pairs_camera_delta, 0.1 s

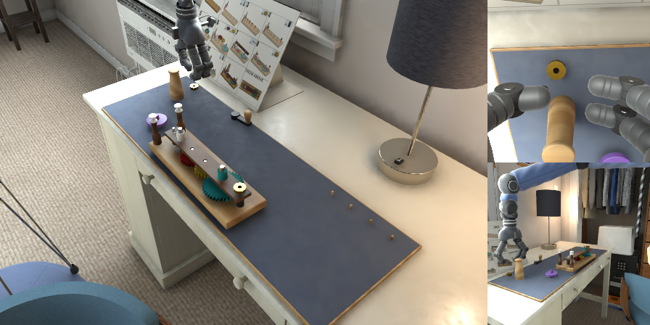R -153 -270 1254, 1 75 66, 54 55 -64, 34, tips 0 -29 158, 15 28 160, -15 28 160. Base. Camera 701, -1 -75 -66

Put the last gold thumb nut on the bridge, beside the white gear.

position x=-5 y=-3 z=+21 rotation rx=+0.4 ry=-0.5 rz=-0.9 grip=-1 thumb thumb_x=+0 thumb_y=+0 thumb_z=+0 index index_x=+0 index_y=+0 index_z=+0 middle middle_x=+0 middle_y=-1 middle_z=+0 | base forward=+0 left=+0 turn_left=+0.0
